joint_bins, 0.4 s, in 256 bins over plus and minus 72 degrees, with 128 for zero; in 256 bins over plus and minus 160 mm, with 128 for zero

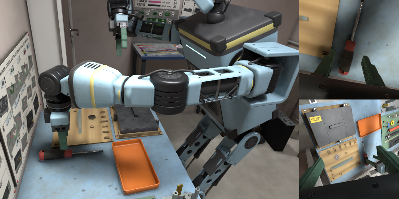R joints 109 42 -56 113 -72 88 -105, 431 -103 1138, 1 53 -85, 0 85 53, 110. L joints 112 13 -93 47 -89 86 -147, 659 157 923, 0 0 -100, 1 100 0, 54. Torso joints 430. Base. Camera 599 758 1399, -30 -82 -48, -95 29 9

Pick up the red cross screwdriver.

128 128 128 128 128 128 128 255 125 128 127 128 127 125 127 106 128 128 128 128
